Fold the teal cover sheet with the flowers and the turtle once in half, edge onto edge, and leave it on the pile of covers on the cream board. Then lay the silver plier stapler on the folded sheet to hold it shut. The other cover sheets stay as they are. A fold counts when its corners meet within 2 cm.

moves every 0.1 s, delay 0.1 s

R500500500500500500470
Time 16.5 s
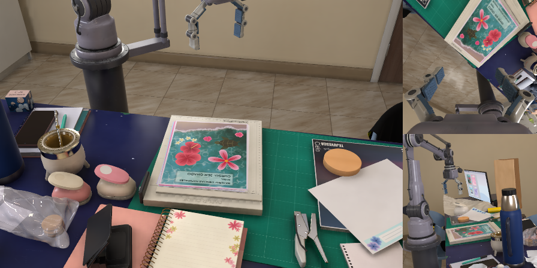C536 R508583451500600500418500443106

R502507496500495500500
R505518489500487500500
R507526485500483500500
R508528484500481500500
R508527485500481500500
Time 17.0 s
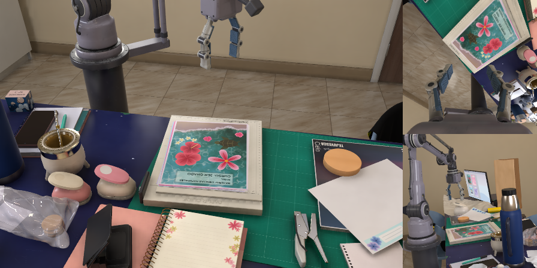C536 R511592445500600500433500426076

R508527484500481500500
R507527484500481500500
R507527484499482500500
R508528485499482500500
R508529484500481500500
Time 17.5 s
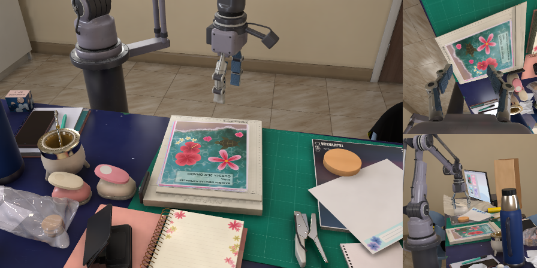C536 R515606438500600500460500409076

R507532485500482500500
R507536486500483500500
R506536488500486500500
R504533491500490500500
R502523495499494500500
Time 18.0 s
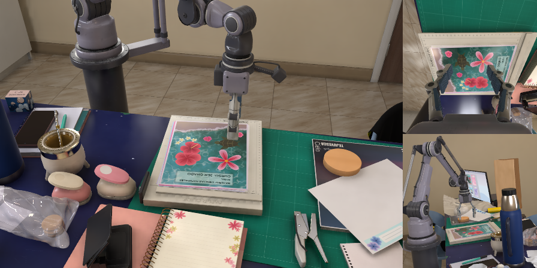C536 R519626430500600501491501400076

R501511498
R501503500
R500501501
hold
R500500500
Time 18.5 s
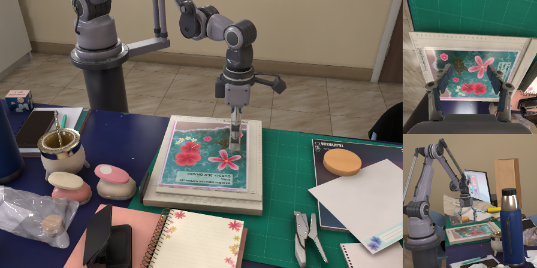C536 R519629430500600500493500400076

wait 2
R500502500
R500510499
R499518498500501500500
R499520497
R499517497
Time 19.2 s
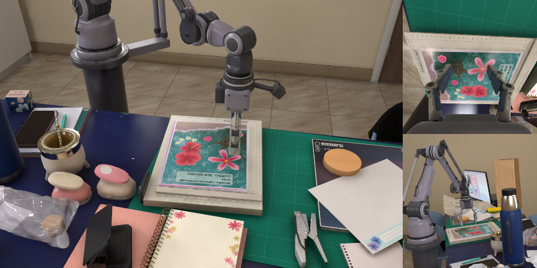C536 R519634429500600500492500400076

R499514499
R500511500
R500506500
hold
hold
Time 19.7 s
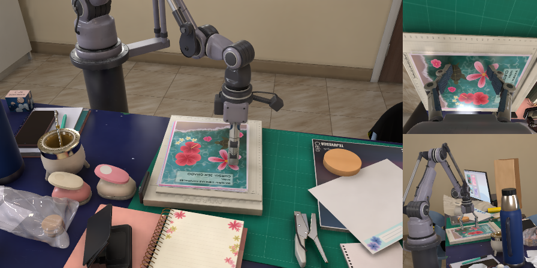C536 R519639429500600500492500400078

hold
hold
R500504500500500500490
R500503499500500500490
R500502499500500500490
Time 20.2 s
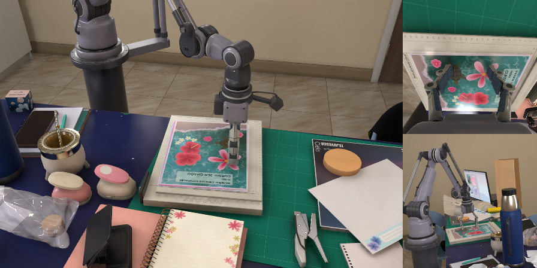C536 R519639429500600500492500400074

R500504499500500500490
R500503500500500501490
R500504500500500501490
R501503500500500500490
R500503500500500500490
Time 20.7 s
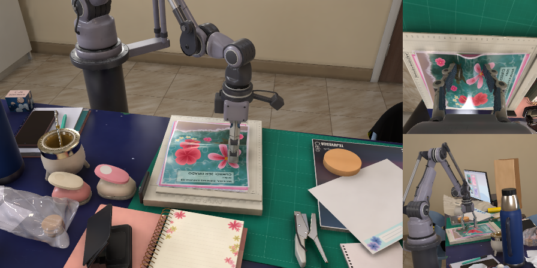C536 R519638429500600500492500400057

R500499500499500500490
R500493500499500500490
R500484500500500500490
R500475500500500500490
R500472500500500500490
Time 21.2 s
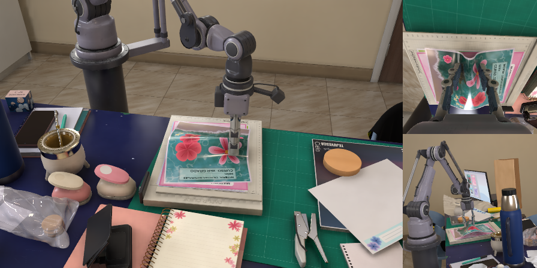C536 R519633429500600500492500400036

R500471500500500500490
R500473500500500500490
R500477500500500499490
R500483500500500499490
R500489500500500500492
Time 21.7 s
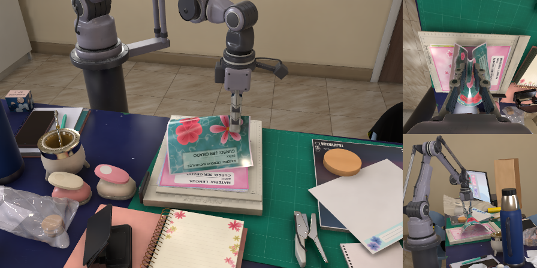C536 R519619429500600500492500400013

R500495500500500500494
hold
R500500500
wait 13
R500500500500500500540
R500500500500500500540
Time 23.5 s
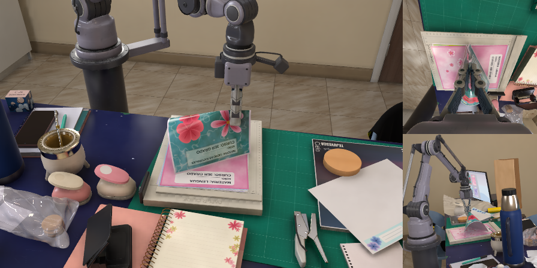C536 R519617429500600500492500400002

R500500500500500500540
R500500500500500500540
R500500500500500500525
hold
hold
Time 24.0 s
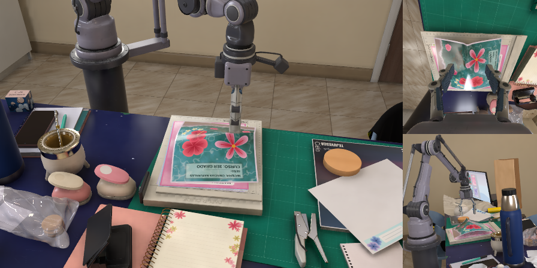C536 R519617429500600500492500400070

hold
R492502501
R477504503
R464507505
R457509506
R456511505
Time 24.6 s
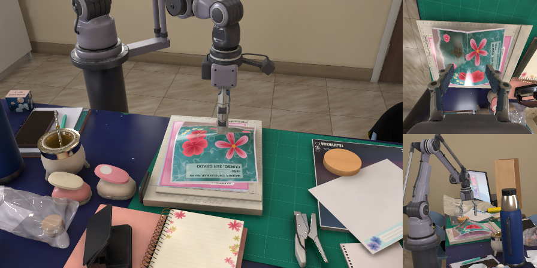C536 R510618430500600500492500400070

R458512505
R464514505
R471516504
R481513502
R491507501
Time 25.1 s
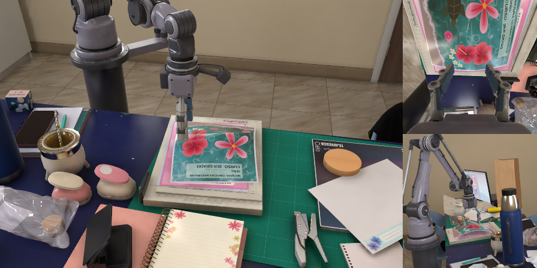C536 R488626432501600500492500400070

hold
hold
hold
R505508500
R509516500
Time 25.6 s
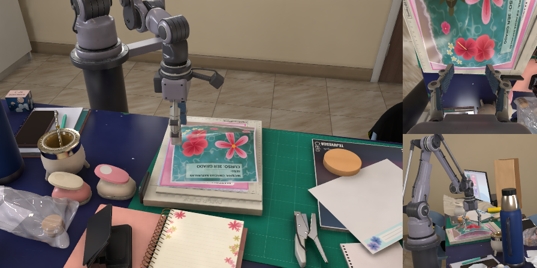C536 R487628432500600500492500400070

R510518501500499500500
R509517501
R508514501
R506511500
R503511500
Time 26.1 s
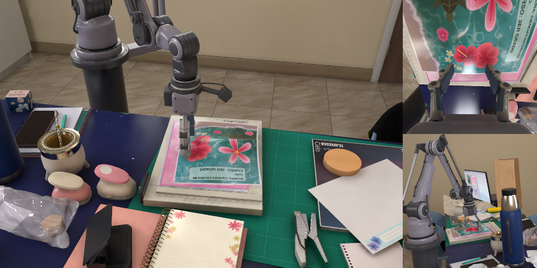C536 R492637433500600500493500400070

R501511500
hold
R501505500
hold
R501505500500499500497
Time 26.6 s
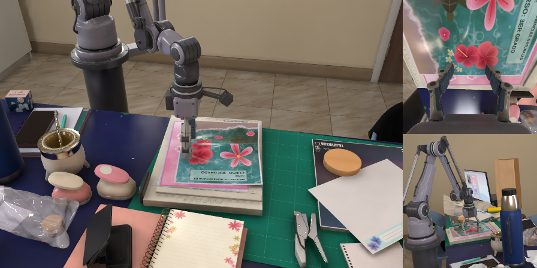C536 R492639433500600500492500400072

hold
R501505500500500500500
hold
hold
hold
hold
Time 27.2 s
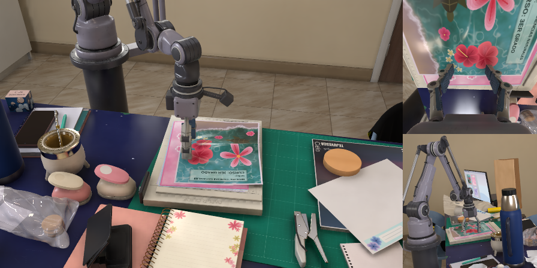C536 R492639433500600500493500400072

R501505500500500500490
R501504500500500500490
R501503500500499500490
R500505499500500500490
R500504499500500500490
R500504499500500500490
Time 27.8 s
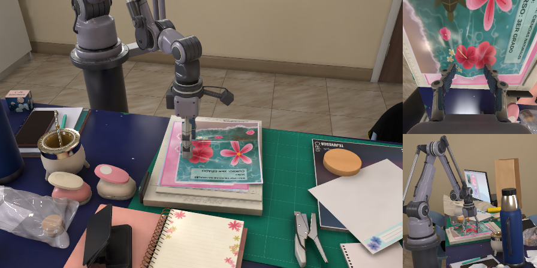C536 R493638433500600500493500400061

R500504500500500500490
R500504500500500500490
R500498500500500500490
R500492500500500500490
R500483500500500500490
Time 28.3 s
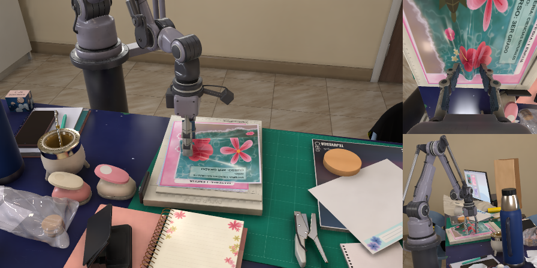C536 R493637433500600500493500400043

R500475500500500500490
R500472500500500500490
R500471500500500500490
R500473500500500500490
R500476501500500500490
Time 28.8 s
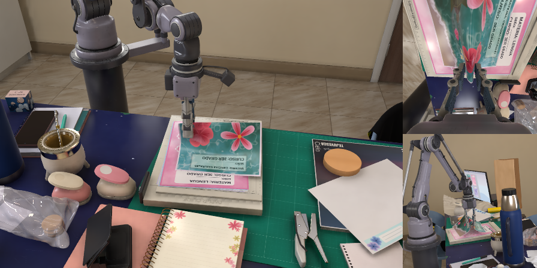C536 R493624433500600500493500400020

R500482500500500500492
R500489500500500500495
R500495500
R500498500
hold
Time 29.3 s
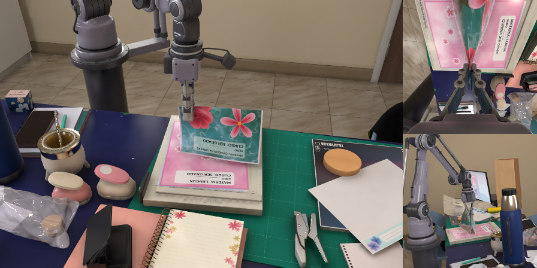C536 R493616433500600500493500400002

hold
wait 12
R500500500500500500540
R500500500500500500540
R500500500500500500540
R500500500500500500540
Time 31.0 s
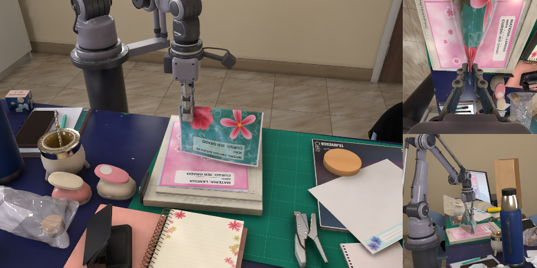C536 R493616433500600500493500400018

hold
hold
hold
hold
hold
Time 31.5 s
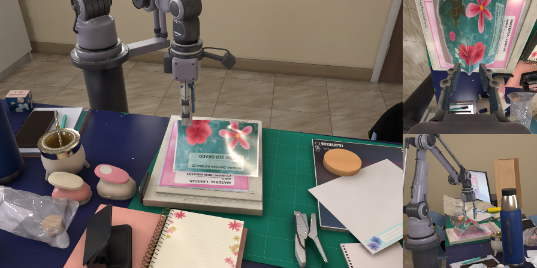C536 R493616433500600500493500400051

hold
R507502499
R519504497
R530507495
R534510494
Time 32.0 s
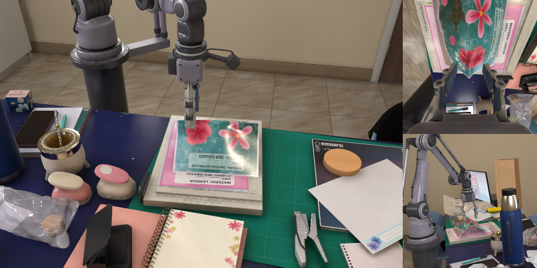C536 R498617432500600500493500400058

R529516495
R517524498
R507526499
R502523500
R501516500
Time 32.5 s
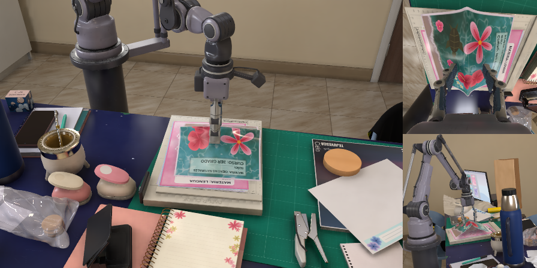C536 R508627430499600500493500400058

R500508500
hold
hold
hold
R500499500500500500490
R500498500500500500490
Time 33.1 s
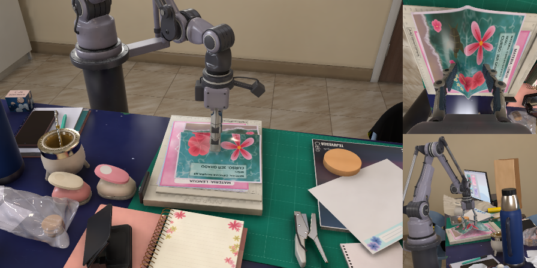C536 R508631430500600500493500400058

R500498500500500500460
R500499500500500500490
R500499500500500500490
R500497500500500500490
R500492500500500500490
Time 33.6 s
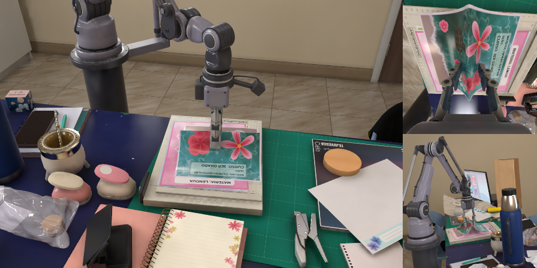C536 R508630430500600500493500400035

R500487500499499499490
R500481500498493498490
R500477500496486497490
R501475499495483496491
R501475500495483496491
